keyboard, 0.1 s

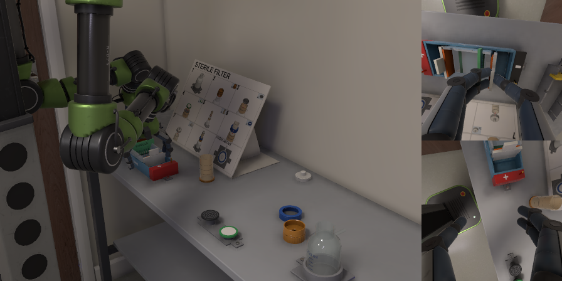R -192 611 1316, 4 95 32, 89 -18 43, 90, tips 0 -54 145, 12 53 147, -12 53 147. L -266 634 1580, 5 100 -5, -56 6 82, 1, tips 0 10 145, 12 -8 147, -12 -9 146. Base. Camera 1532, -1 39 92, 100 3 0

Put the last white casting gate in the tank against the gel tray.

L> a1 f2 l1 x1
